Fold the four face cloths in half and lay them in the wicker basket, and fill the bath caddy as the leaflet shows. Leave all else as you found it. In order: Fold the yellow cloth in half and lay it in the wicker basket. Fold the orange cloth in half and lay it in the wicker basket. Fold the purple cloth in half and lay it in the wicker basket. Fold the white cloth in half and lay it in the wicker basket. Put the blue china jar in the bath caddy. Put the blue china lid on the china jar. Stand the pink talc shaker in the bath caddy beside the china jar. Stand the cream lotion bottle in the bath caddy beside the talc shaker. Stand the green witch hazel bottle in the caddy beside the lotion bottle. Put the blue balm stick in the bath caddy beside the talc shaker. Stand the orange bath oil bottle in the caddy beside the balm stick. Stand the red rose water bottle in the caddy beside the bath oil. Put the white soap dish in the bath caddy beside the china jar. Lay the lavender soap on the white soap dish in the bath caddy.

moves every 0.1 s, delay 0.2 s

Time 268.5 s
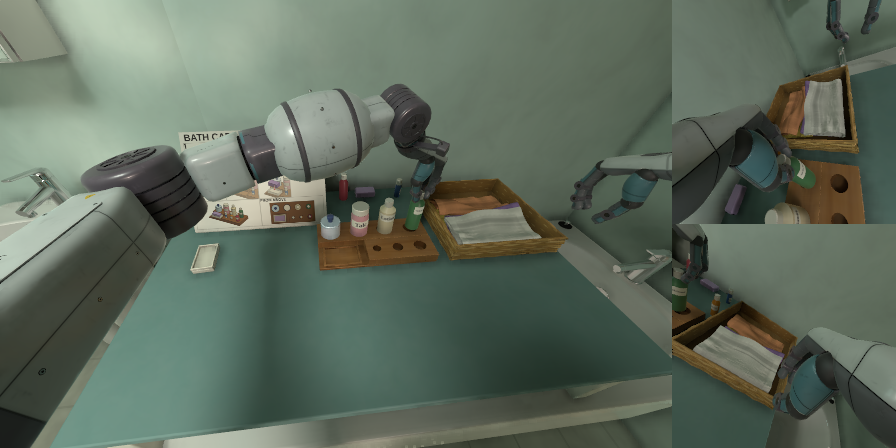C541 R650589360499600505489495599026t522535653i530581654m506582655e677554222 L559595385500600499424500435011t522459653i530426655m506429654e435554323 E494541

hold
hold
L500500500
hold
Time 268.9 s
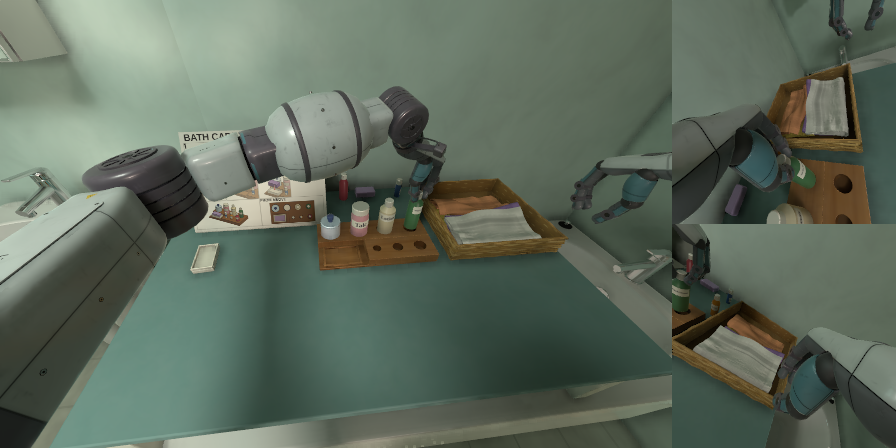C541 R650589360499600505489495599026t522535653i530581654m506582655e677554222 L559597387500600500424500435011t522459653i530426655m506429654e435554323 E494541

L500501500502500500500
L500501500503500499500
L499502500504500499500
L499502500504500499500
hold
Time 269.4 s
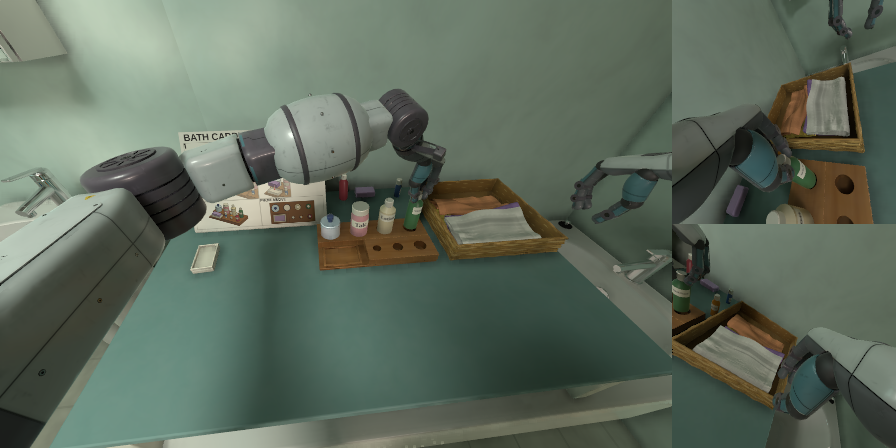C541 R650589360499600505489495599026t522535653i530581654m506582655e677554222 L559597387501600503424502434011t522459653i530426655m506429654e434554323 E494541

L500500499
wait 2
L501501500
L502502499
L502503499
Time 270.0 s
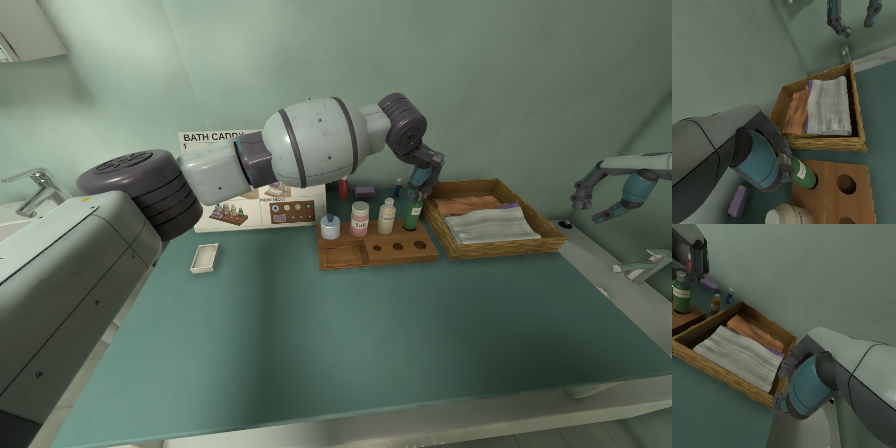C541 R650589360499600505489495599026t522535653i530581654m506582655e677554222 L559598387502600505424505435011t522459653i530426655m506429654e433555323 E494541

L501503499
L500503500t502483495i499514495
L500503500
L500503501
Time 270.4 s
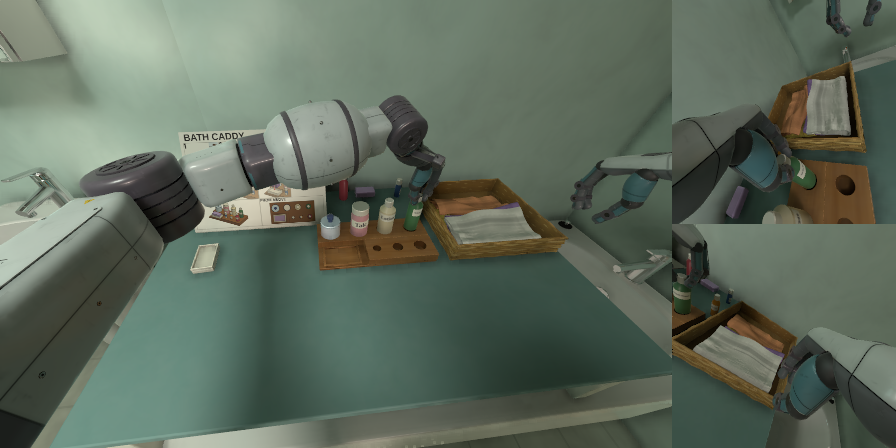C541 R650589360499600505489495599026t522535653i530581654m506582655e677554222 L560599387502600505424505435011t522459653i530426655m506429654e433556323 E494541

L500504501
L500503500
L501503500
L501503500
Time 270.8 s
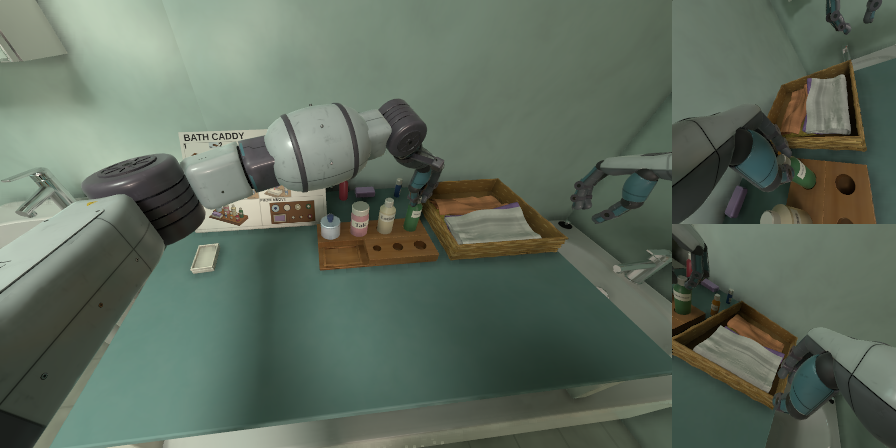C541 R650589360499600505489495599026t522535653i530581654m506582655e677554222 L560600387501600505425505435011t522460653i530426655m506429654e433557323 E494541

L500504500
L500504499
L499505499
L499505500
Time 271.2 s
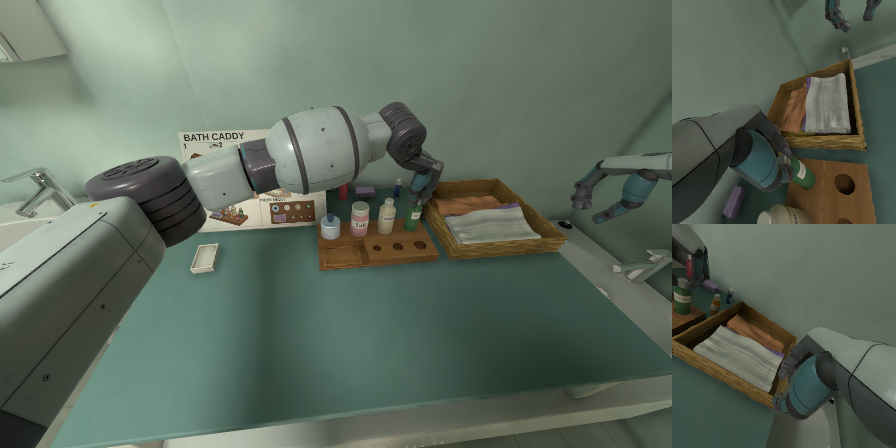C541 R650589360499600505489495599026t522535653i530581654m506582655e677554222 L560602387501600505424505435011t522460653i530426655m506429654e434558323 E494541

L499504500
L500502500
L500502500
L500502500
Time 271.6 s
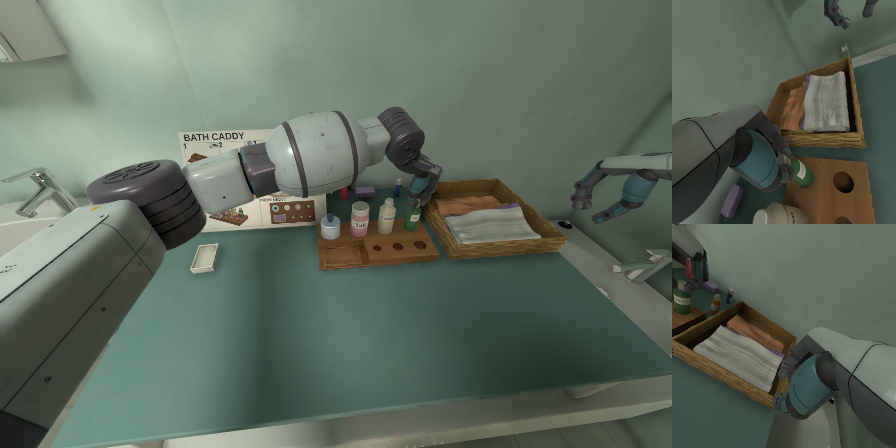C541 R650589360499600505489495599026t522535653i530581654m506582655e677554222 L559604387502600505424505435011t522460653i530426655m506429654e433559322 E494541

L500502500
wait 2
Lt501491498i499507498m500502500
L500500501t500501500i500501500m500501500
Li500499500m500499500
hold
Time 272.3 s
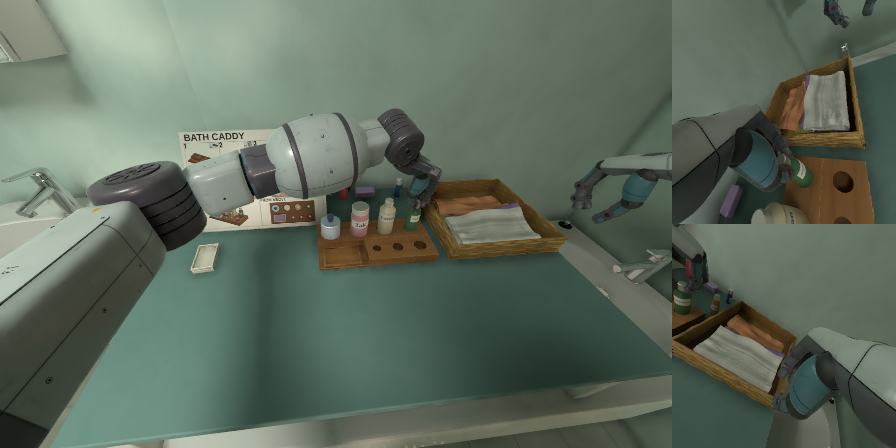C541 R650589360499600505489495599026t522535653i530581654m506582655e677554222 L559605387502600506424505435012t522460653i530426655m506429654e433559322 E494541

Lt500500499i500499500m500498500
L500499500t500501500i500499500m500498500
L500495499t500505500i500495500m500494500
L500490499t500509500i500490499m500489500e499492501
L500491500t500510500i500489499m500487500e500492501
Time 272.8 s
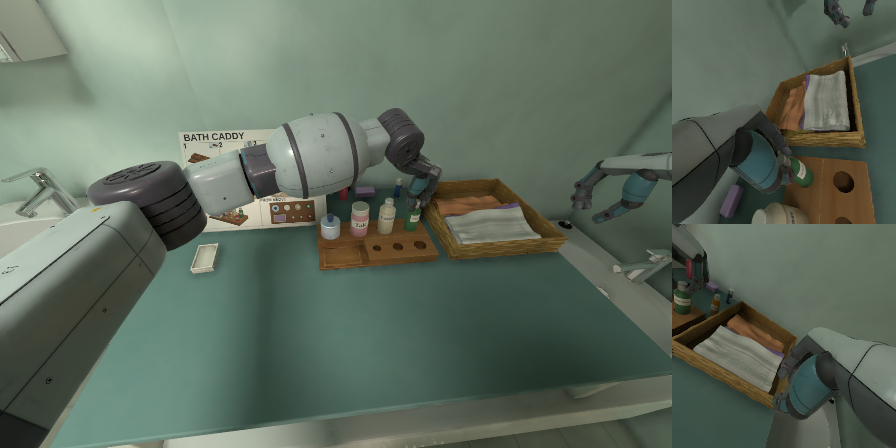C541 R650589360499600505489495599026t522535653i530581654m506582655e677554222 L559605387501600505424505435016t522462653i530424655m505427655e433559322 E494541

Li500491500m500489500
Lt500503500
hold
Rt500498500i500503500m500502499 L500499500
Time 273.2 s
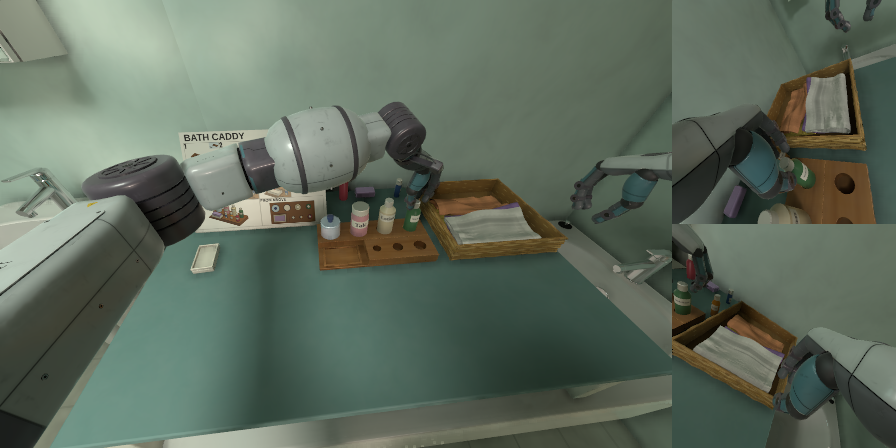C541 R650589360499600505489495599026t522535653i530581654m506582655e677554222 L559602387501600506424505435035t522471653i530415654m505416654e433557323 E494541

Rt500494500i500506500m500506499 L500494500
Rt500491500i500509500m500508500 L500488500
R500500501 L500482500
R500500503 L500479500
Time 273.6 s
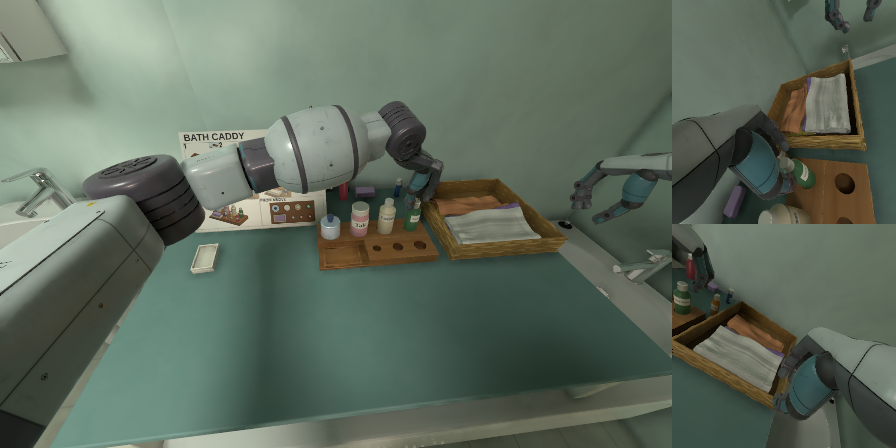C541 R650589360499600505489495599030t521533653i530584654m506584654e677554222 L559601387502600505424505435041t522473653i530412655m505411654e433557323 E494541

R499500505 L500480500
R499501507 L500485500
R497501510500496499500 L497489498499497500500e497491500
R495501513499492499500 L491492496499494500500e491491499
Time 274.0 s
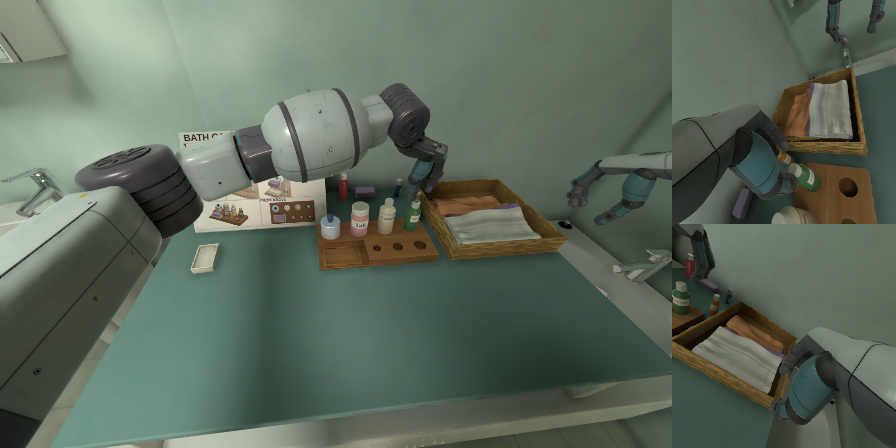C541 R650589361499600505489495599044t521526653i530590654m506590654e677554223 L559593387502600506424505435041t522473653i530412655m505411654e433553323 E494541

R491499517499491499500 L480494493499492500500e481493497
R487499522500490498500 L469496489498492500500
R483499525500490498500 L460495485498492500500
R481501528499490499500 L455495482498492500500
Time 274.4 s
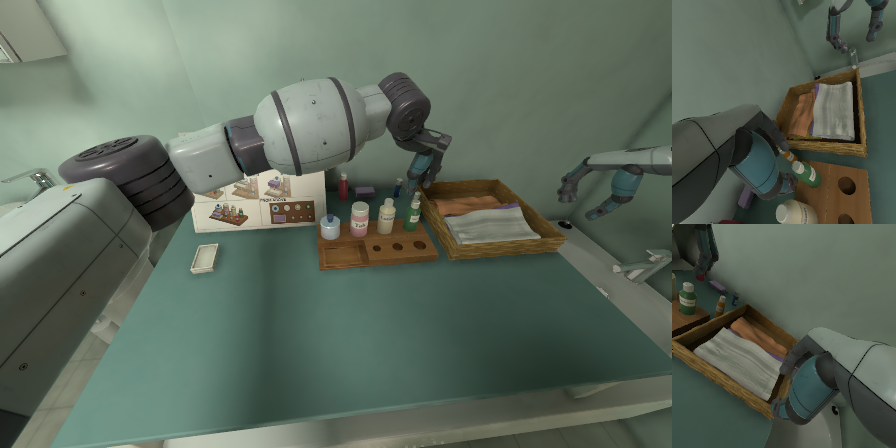C541 R647589366500600504480496598044t521526653i530590654m506590654e677549229 L555589385501600505429504429041t522473653i530412655m505411654e429550323 E494541

R480502531499490499500 L451496481498492501500e454496486
R479502533500490498500 L448497481498492501500e454494484
R478500532500490498500 L447498482498492501500e453497481
R477498531500490499500 L449498484498492500500e457499480
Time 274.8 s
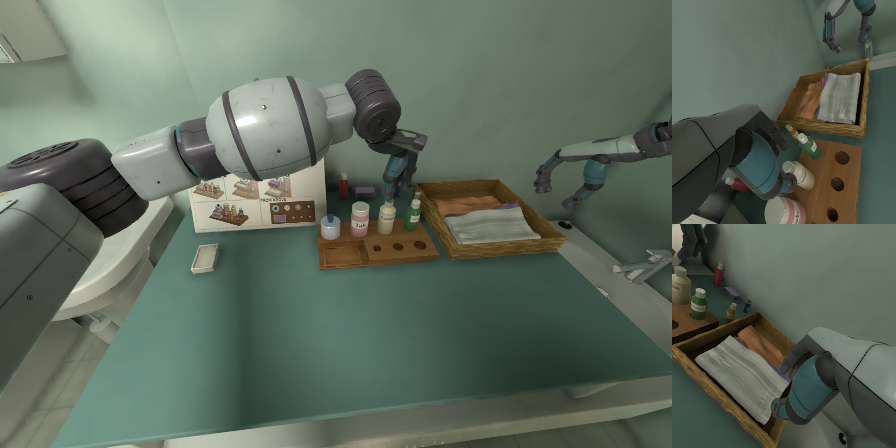C541 R641589376501600503467498594044t521526653i530590654m506590654e675538243 L540587379501600503437503422041t522473653i530412655m505411654e412549318 E494541

R476498529500490499500 L451499486498492500500e461499480
R476499527500490498500 L454500489498492501500e464499480
R474501526501489498500 L458501491498492501500e469499481
R471502527501488499500 L461501493498491501500e473498482
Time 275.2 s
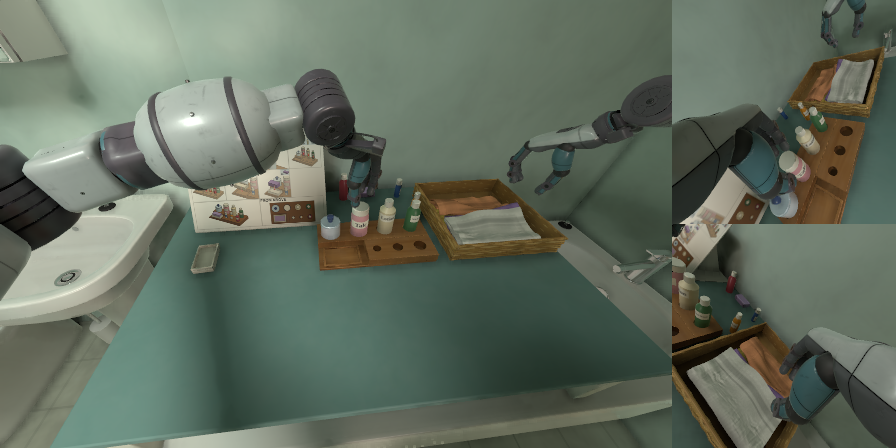C541 R630589391503600502452500588044t521526653i530590654m506590654e669528259 L516586371501600502448502414041t522473653i530412655m505411654e393549309 E494541

R467503527502488499500 L461502494499491501500e473500481
R464501529502487499500 L460503494499491500500e472501479
R460502528502487499500 L460505494499491500500e472501478
R456502527502487499500 L461505494500491501500e475501479
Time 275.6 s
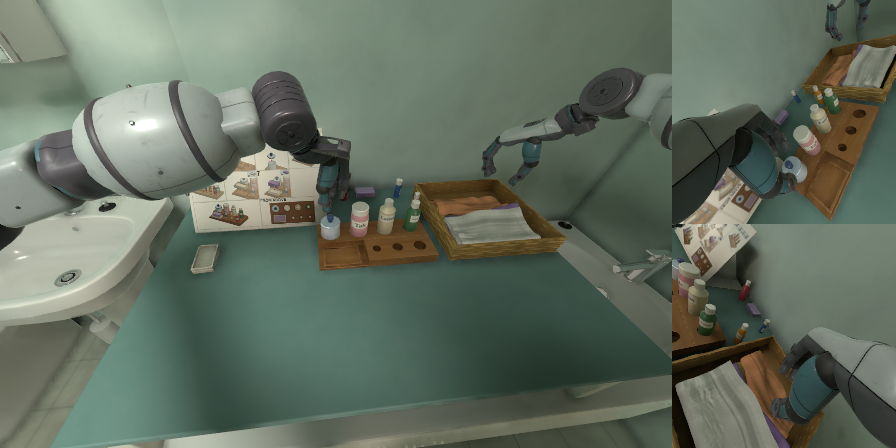C541 R618590403505600504437500578044t521526653i530590654m506590654e661523273 L498587368500600500460500408041t522473653i530412655m505411654e380549301 E494541

R455503526501487499500 L462506495500491501500e477501479
R456503525501487499500 L462505495500491500500e477501477
R458504525502488499500 L462505495499491500500e478501477
R461505524502487499500 L462506495499491500500e479502477
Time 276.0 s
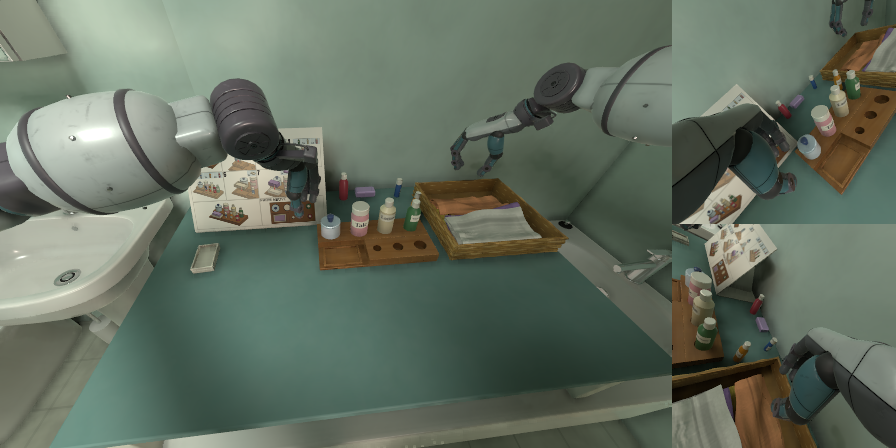C541 R600590414506600507423500564044t521526653i530590654m506590654e650522289 L481589365500600500473500404041t522473653i530412655m505411654e369549291 E494541

R465507522502487500500 L462507496500491501500e480502477
R468508520502487500500 L462507497500491501500e481501477
R472506517502488499500 L463507497500491500500e483501477
R474505514501488499500 L463507497500492500500e483502476
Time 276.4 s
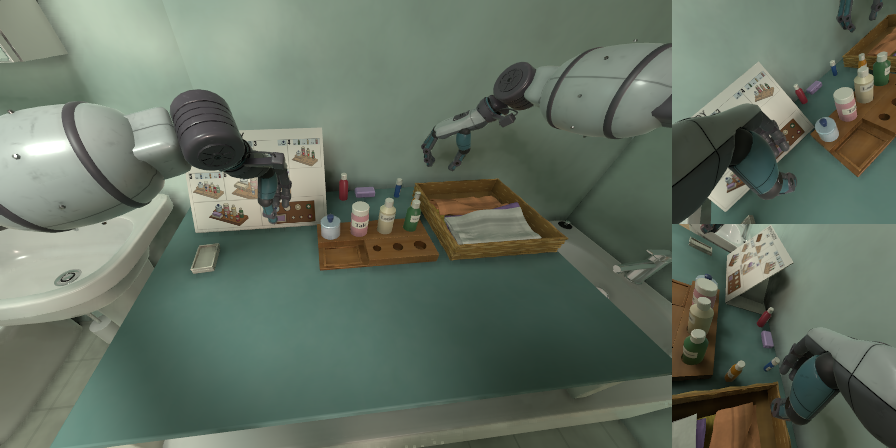C541 R583592424505599510412499548044t521526653i530590654m506590654e638524304 L465592363501600500486500401041t522473653i530412655m505411654e360550281 E494541

R478505512501492499500 L462507497500493500500e483501475
R480509511501495499500 L461509497500493501500e484501475
R482510511501497500500 L459511498500494501500e484501473
R482512511501497500500 L458512500500494500500e484501472
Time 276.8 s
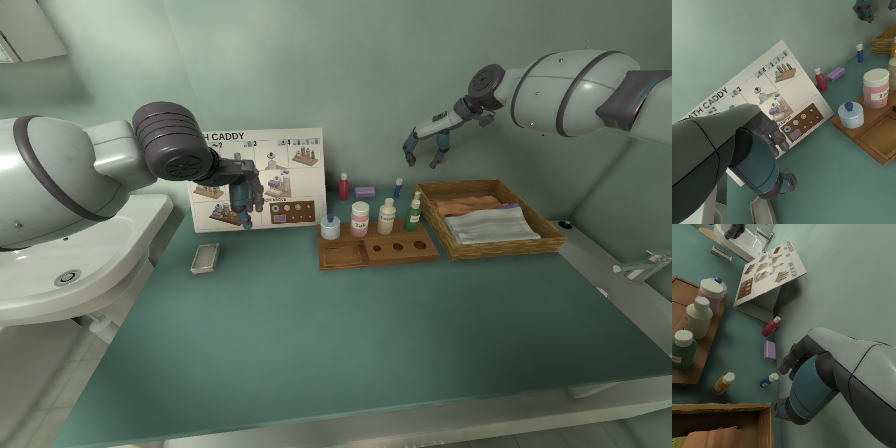C541 R572595431504599513406500534044t521526653i530590654m506590654e627527313 L449595362501600500498500400041t522473653i530412655m505411654e352551270 E494541

R483514510501497500500 L459513500499494500500
R484515509501497500500 L462513500500494500500
R488514508501498500500 L467513501500494500500
R490515505501497500500 L471513501500494500500
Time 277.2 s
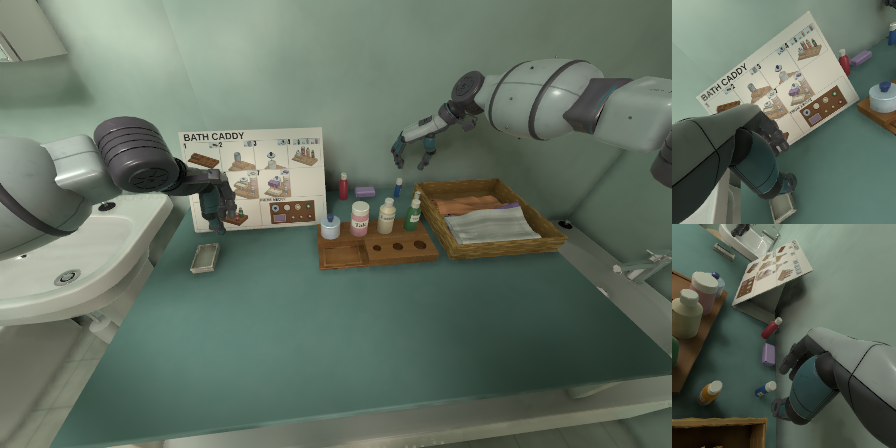C541 R565599435504599514404500529044t521526653i530590654m506590654e620531318 L434599361500600500506500400041t522473653i530412655m505411654e345551259 E494541

R495515503 L476513500500495501500
R497515502500498500500 L481513499500496501500
R499514501 L487512498
R500513501 L489510499500499500500e496499491
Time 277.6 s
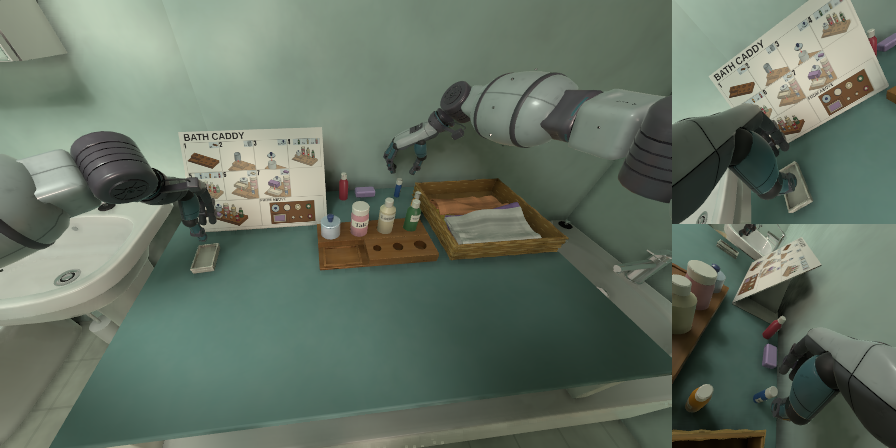C541 R560606438503599515403499525044t521526653i530590654m506590654e615535321 L419605361500600499515499401041t522473653i530412655m505411654e342553251 E494541

R501513500 L490510500e497498493
R500514500 L492510501
R500515500 L494510501
R500513501 L495509501
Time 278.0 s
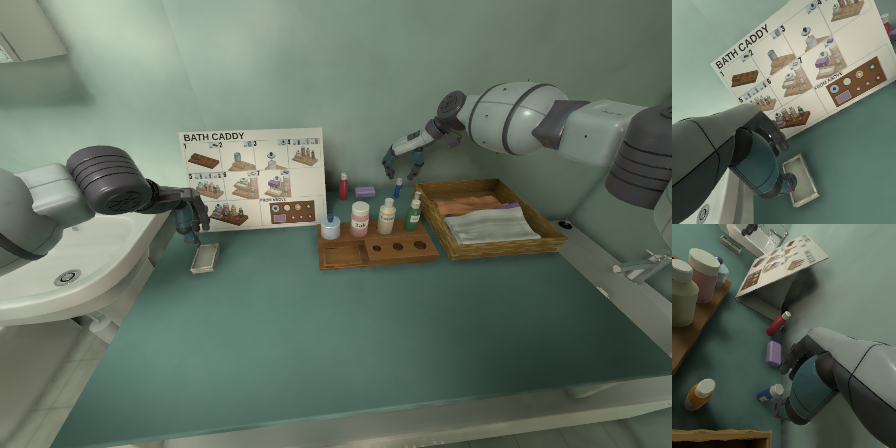C541 R560612438503599515403500524044t521526653i530590654m506590654e614538322 L414610361500600499517499402041t522473653i530412655m505411654e341553248 E494541

R500511500 L497507500
R499508500 L499504500
R499504500 L500501500
hold
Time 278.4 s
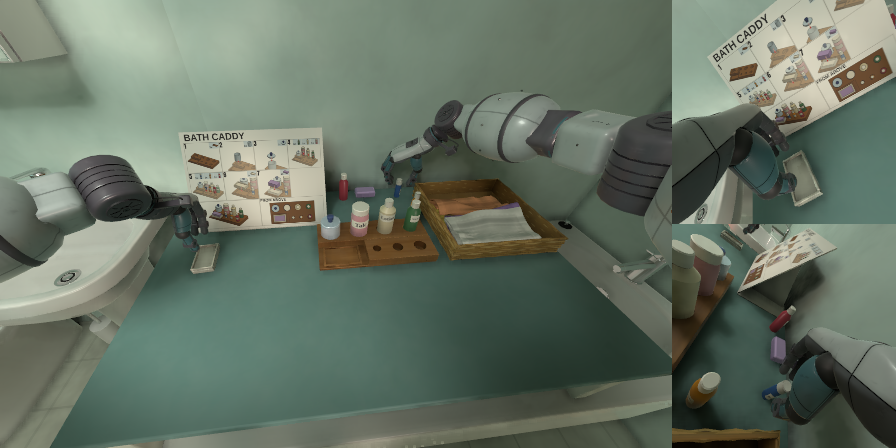C541 R560618438503599515403500524044t521526653i530590654m506590654e613541323 L412614361500600499517499402041t522473653i530412655m505411654e341554247 E494541

hold
hold
hold
R500500501
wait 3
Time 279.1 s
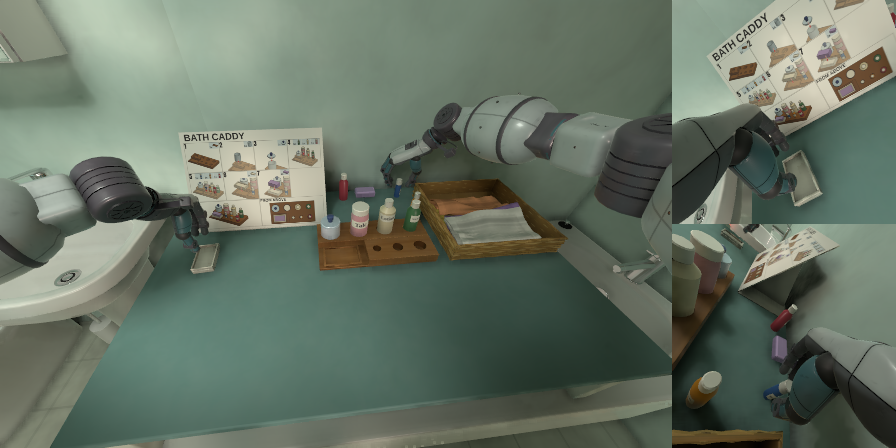C541 R559619439503599515403500524044t521526653i530590654m506590654e613542323 L412614361500600499517499402041t522473653i530412655m505411654e341555247 E494541

Rt500504500i500498500m500496500
R500501501t500505500i500496500m500495500
Rm500495500
Rt500504500i500496500m500495500
Rt500503500i500496500m500495500
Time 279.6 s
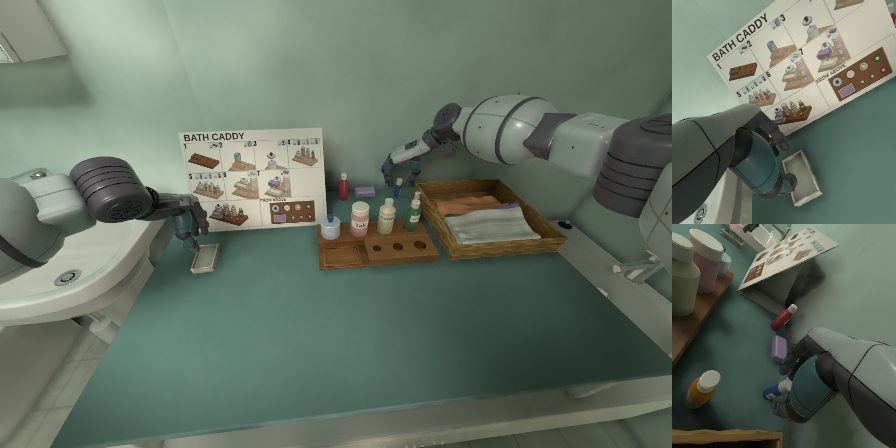C541 R559619439503599515403500524037t522529653i530588654m506586655e612542323 L412614361500600499517499402041t522473653i530412655m505411654e341555247 E494541

Rt500503500i500496500m500495500
Rt500503500i500496500m500495500
Rt500503500i500496500m500495500
Rt500503500i500496500m500495500
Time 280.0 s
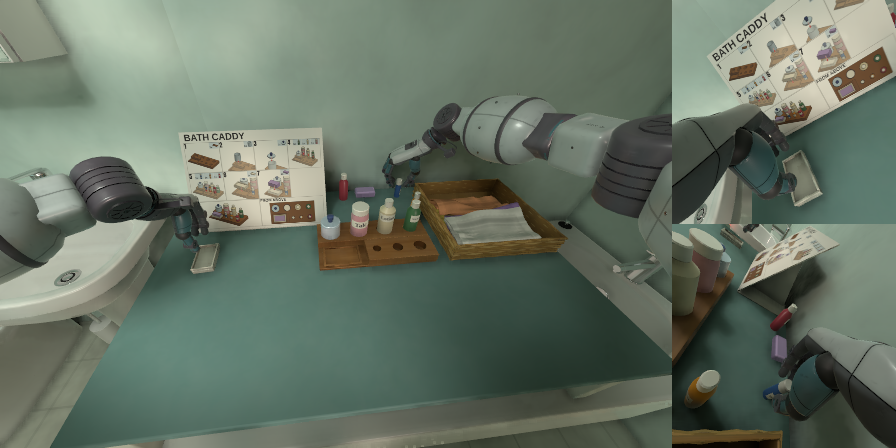C541 R559619439503599515403500524029t522533653i530583654m506580655e612542323 L412614361500600499517499402041t522473653i530412655m505411654e341555247 E494541

Rt500504500i500496500m500495500
Ri500496500m500495500
Rt499504500i500496500m500495500
Rt499504500i500496500m500495500
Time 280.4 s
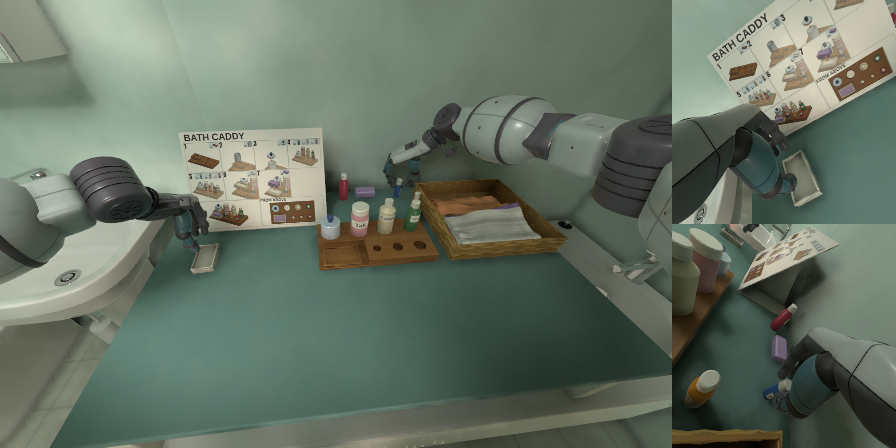C541 R559619439503599515403500524019t522536653i530578654m506574655e612542323 L412614361500600499517499402041t522473653i530412655m505411654e341555247 E494541

Rt500504500i500496500m500495500
Rt500499500i500496500m500500499
Rt500502500i500499500m500498499
Rt500508498i500498499m500497498
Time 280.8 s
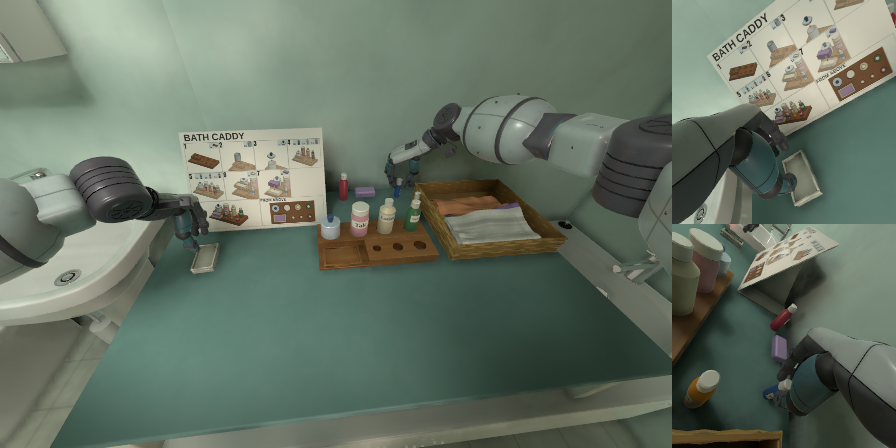C541 R559619439503599515403500524014t521538653i530575655m506570655e612542323 L412614361500600499517499402041t522473653i530412655m505411654e341555247 E494541

Rt501514497i500495498m500495499
Rt501516495i500492497m500494498
Rt501514496
Rt501514496i500491497m501493497
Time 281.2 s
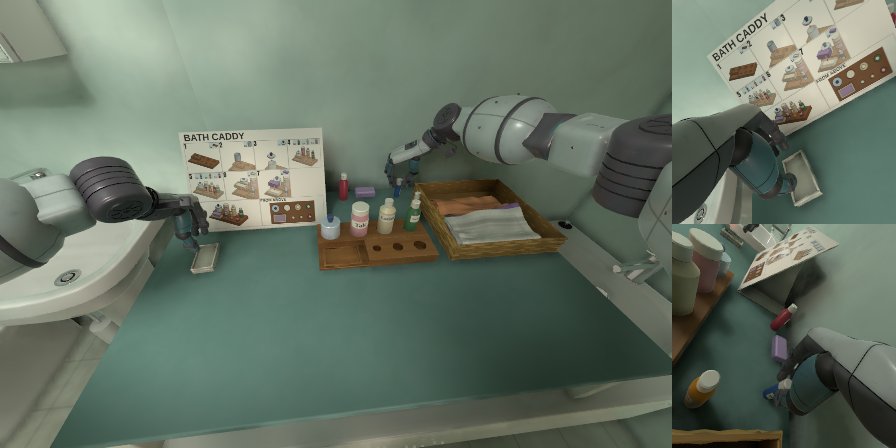C541 R559619439503599515403500524012t522540653i530574654m506570655e612542323 L412614361500600499517499402041t522473653i530412655m505411654e341555247 E494541

Rt500512497i499492498m501494498
Rt500510497i499494498m501495498
hold
hold
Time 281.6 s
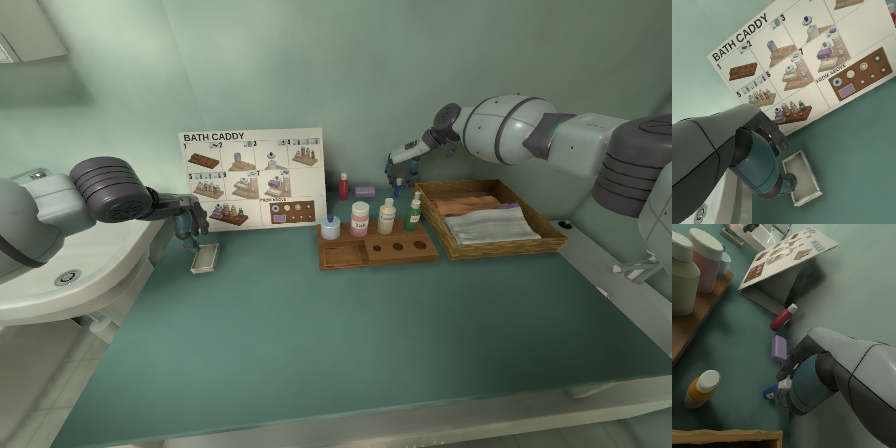C541 R559619439503599515403500524010t522541653i530573654m506569655e612542323 L412614361500600499517499402041t522473653i530412655m505411654e341555247 E494541

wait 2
R500499500
R500496500t500512497i500493498
R500491500
R499487500
R499483500
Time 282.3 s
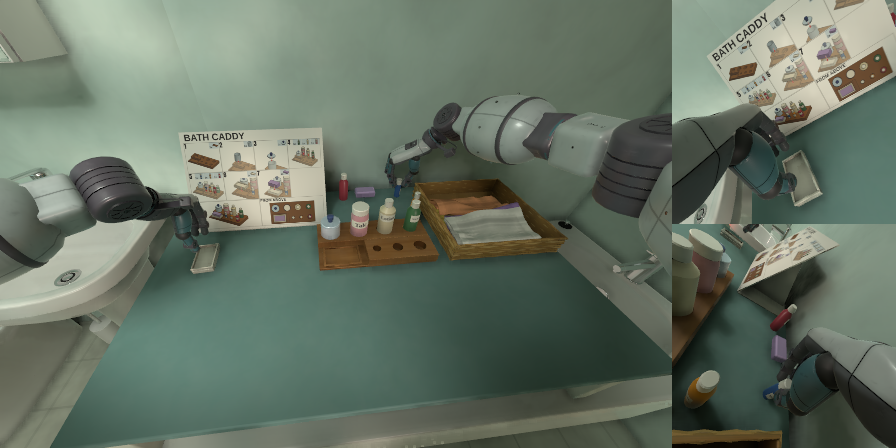C541 R559619439503599515403500524011t522540653i530573654m506569655e612542323 L412614361500600499517499402041t522473653i530412655m505411654e341555247 E494541

R499479499500499500500
R499471496500498500500t500513496i499492497m500494497
R498464492500497500500
R495460486500496500500
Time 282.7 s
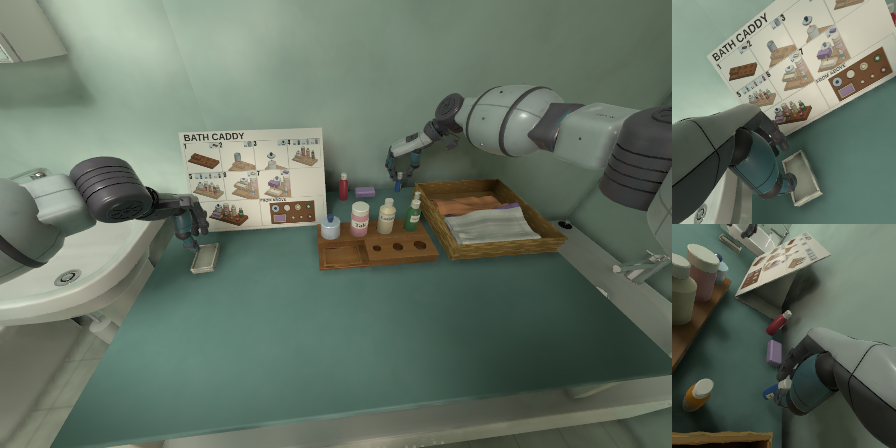C541 R559612439503599515403500524011t522540653i530573654m506569655e613538323 L412614361500600499517499402041t522473653i530412655m505411654e341555247 E494541

R492460482500496500500
R491463478500496500500t500514496
R491468476499496500500
R487473471499497500500
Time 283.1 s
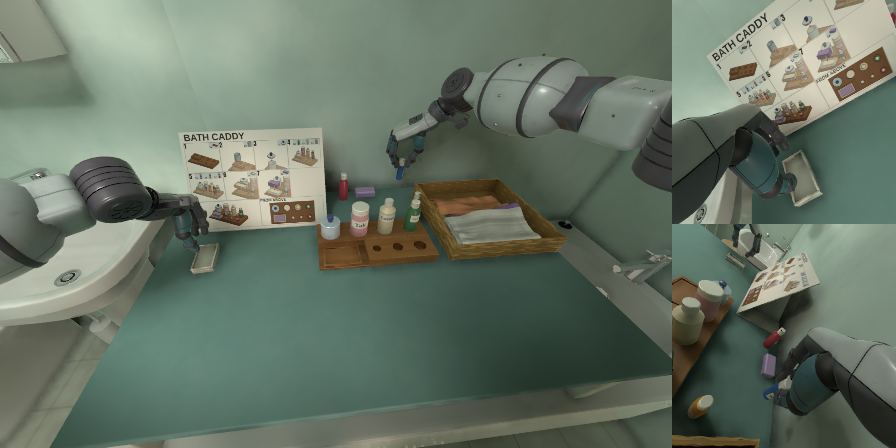C541 R557598435503599516402500519010t522540653i530573654m505569655e617530319 L412614361500600499517499401041t522473653i530412655m505411654e341555247 E494541

R484476467499497500500
R482480463499497500500
R482484462499497500500
R484491464500497500500
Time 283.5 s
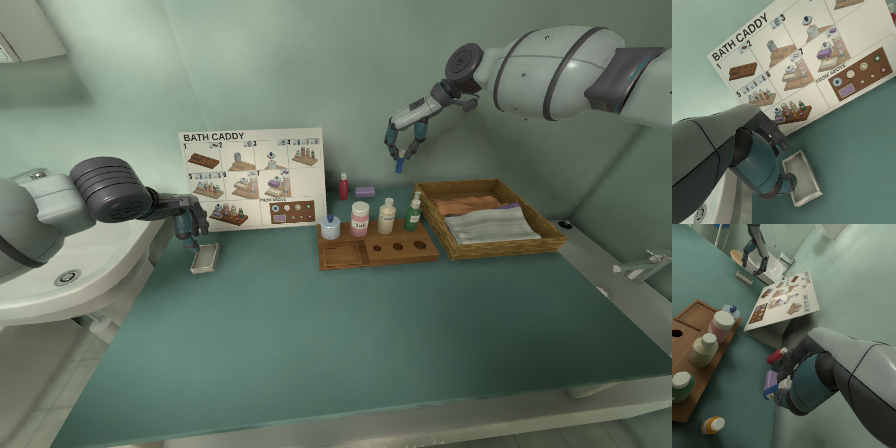C541 R552585423503599516401500515010t521540653i530573654m505569655e625521313 L412614361500600499517499401041t522473653i530412655m505411654e341555247 E494541

R485497466499497501500
R486500464499497501500
R486501462
R488500459499497500500
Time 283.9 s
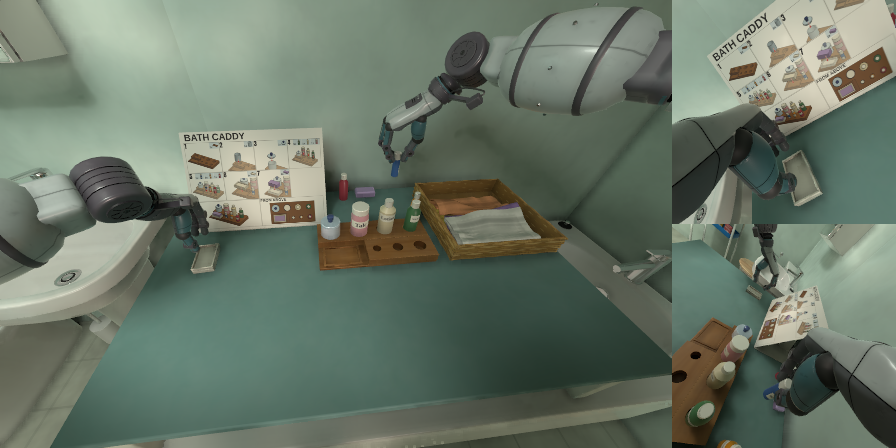C541 R545579406502599516401501510010t521540653i530573654m505569655e632517307 L412614361500600499517499401041t522473653i530412655m505411654e341555247 E494541

R490500458499497500500 L500500499
R490499459499497501500
R489500460499497501500
R489503461499497500500
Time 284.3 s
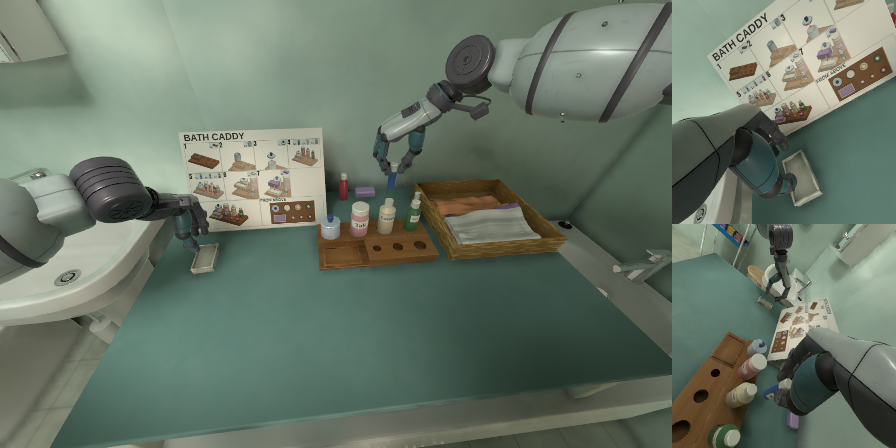C541 R539579389502599516400501506010t521540653i530573654m505569655e639515300 L412614361500600499517499401041t522473653i530412655m505411654e341555247 E494541

R489508461499496500500
R488516463500495500500e511509491
R489524467500495501500e508513495
R492532480499495501500
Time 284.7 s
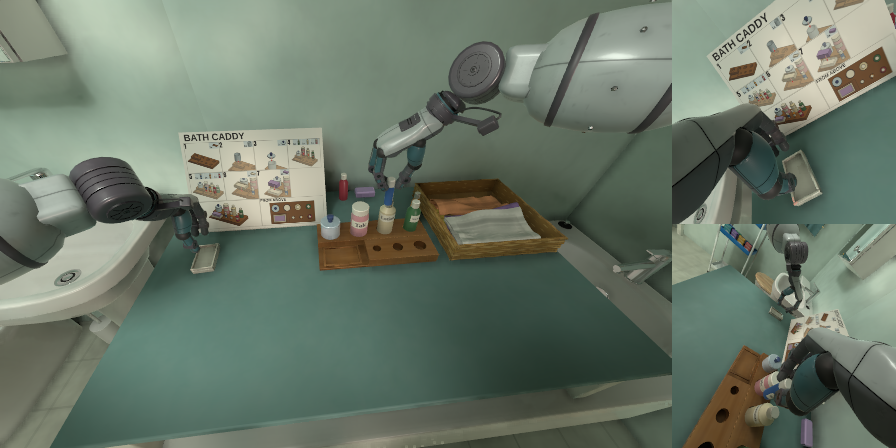C541 R536580374501599516400501503010t521540653i530573654m505569655e645514294 L412614361500600499517499401041t522473653i530412655m505411654e341555247 E494541

R495535493499495500500
R498538501499494500500
R499536503500495500500
R499530503500497500500
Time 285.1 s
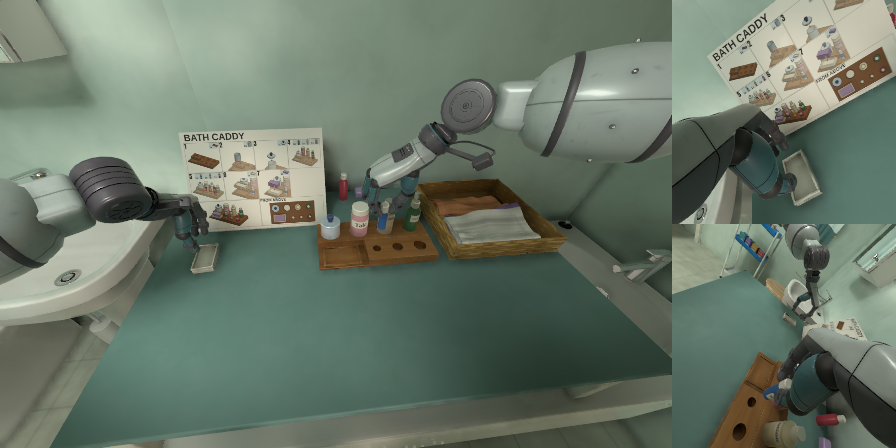C541 R531593363500599516400500494010t521540653i530573654m505569655e646519294 L412614361500600499517499402041t522473653i530412655m505411654e340555247 E494541

R499522502
R500516502
R501512503 L500500500
R501508502
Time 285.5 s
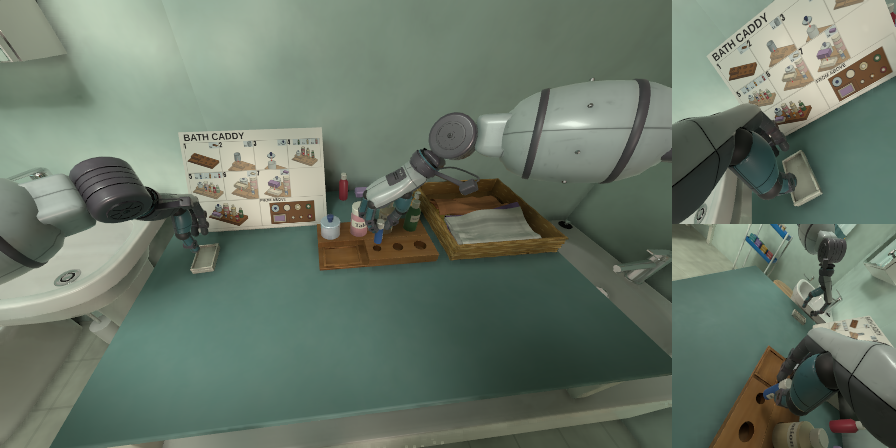C541 R531605364499599515401500489010t521540653i530573654m505569655e644524297 L412614361500600499517499402041t522473653i530412655m505411654e341555246 E494541

R501504501
hold
hold
hold
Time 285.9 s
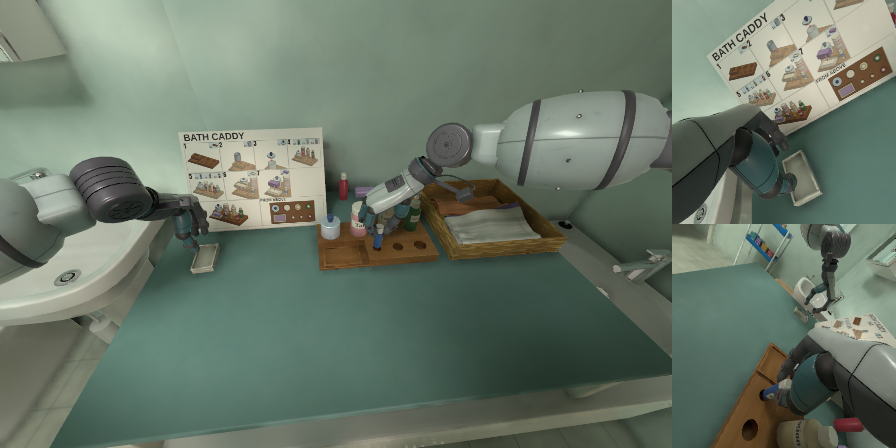C541 R531609364499599516401500489010t521540653i530573654m505569655e644525298 L412614361500600499517499402041t522473653i530412655m505411654e341555247 E494541

R500501500
R500501499
R501502499
R501503499
R500504500
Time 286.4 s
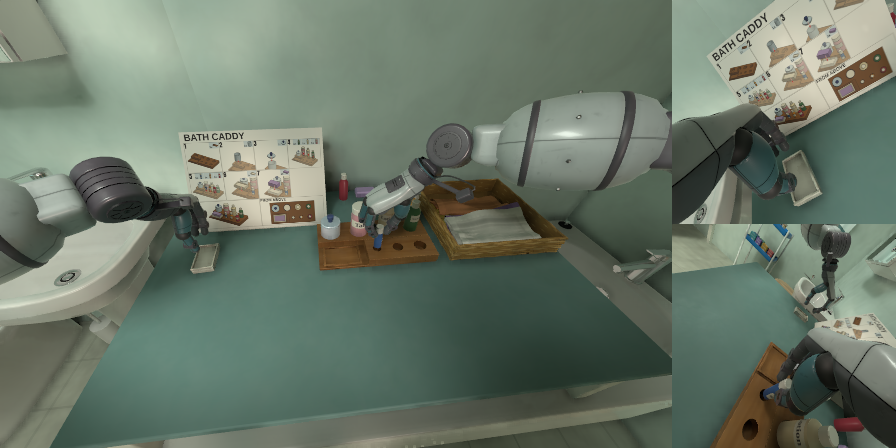C541 R531610364499599516401500489010t521540653i530573654m505569655e644525298 L412614361500600499517499402041t522473653i530412655m505411654e341555247 E494541

R499503500
R500503500
R501503499
R501503500
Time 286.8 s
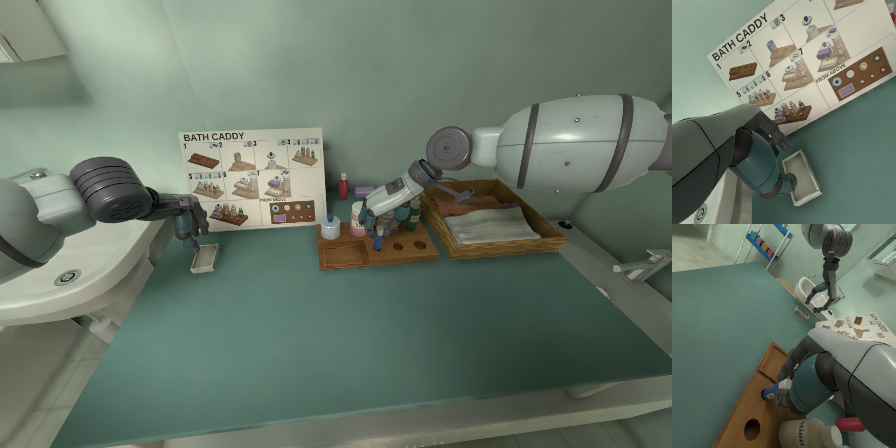C541 R531611364499599516401500489010t521540653i530573654m505569655e644526298 L412614361500600499517499401041t522473653i530412655m505411654e341555247 E494541

R500504500
R500505500t499514496
R500505500
R500505500
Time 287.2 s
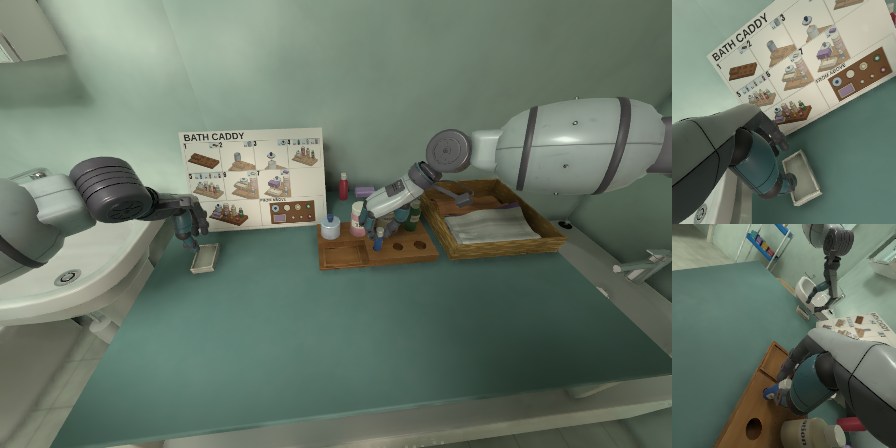C541 R531612364499599516401500489010t521540653i530573654m505569655e644526298 L412614361500600499517499401041t522473653i530412655m505411654e341555247 E494541

R499505499
R499505500
R499505500
R500504500
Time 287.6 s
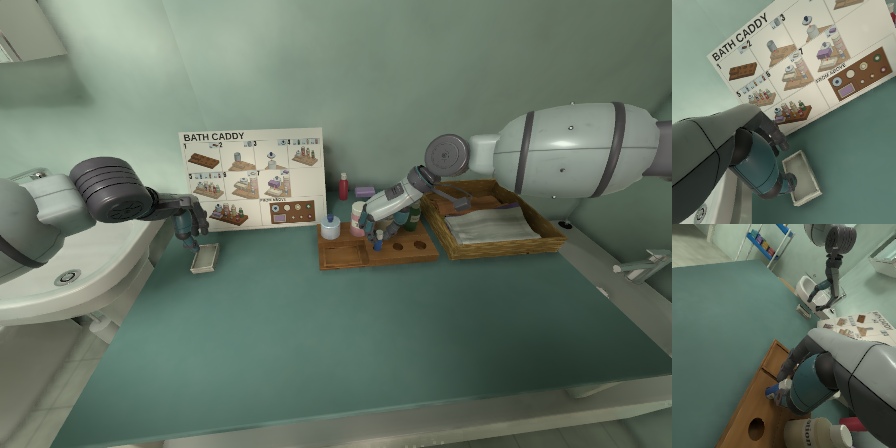C541 R531615364499599516401500489010t521540653i530573654m505569655e644527298 L412614361500600499517499402041t522473653i530412655m505411654e341555247 E494541

R500503500
hold
R500501500
hold
